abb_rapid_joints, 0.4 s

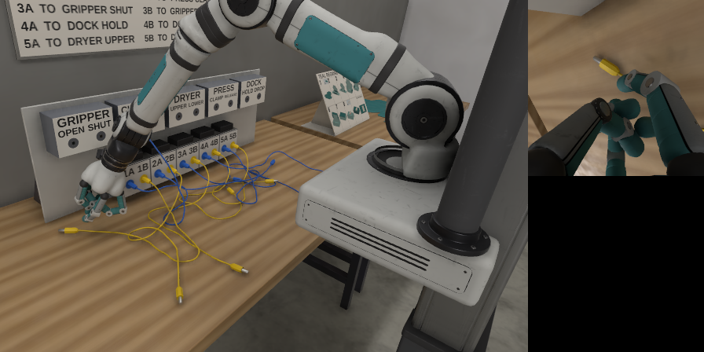R joints -19 59 84 -125 -18 -44, 710 287 60, 33 37 -87, -91 -14 -40, 32, tips 0 29 99, 15 -5 147, 16 22 108, -9 13 147, 14 5 119. Torso joints 784. Base. Camera -81 675 593, 51 -74 -45, -80 -60 9
MoveAbsJ [-18.7,58.9,84.2,-125.3,-17.8,-44.1], vmax, fine, tool0;
g_MoveTo 31.8;
Set_thumb [0.0,28.7,98.6];
Set_index [15.0,-5.0,146.8];
Set_middle [15.7,22.1,108.1];
Set_ring [-9.4,12.9,146.8];
Set_little [14.3,4.7,118.7];
Set_torso [784.1];
Set_base [0.0,0.0,0.0];

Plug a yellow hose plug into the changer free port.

MoveAbsJ [-19.3,61.1,81.2,-126.6,-17.7,-41.1], vmax, fine, tool0;
g_MoveTo 31.5;
Set_thumb [0.0,27.9,100.4];
Set_index [14.9,-4.8,146.8];
Set_middle [15.6,22.2,108.2];
Set_ring [-9.9,13.5,146.7];
Set_little [15.6,5.4,116.4];
Set_base [-0.1,0.0,0.0];
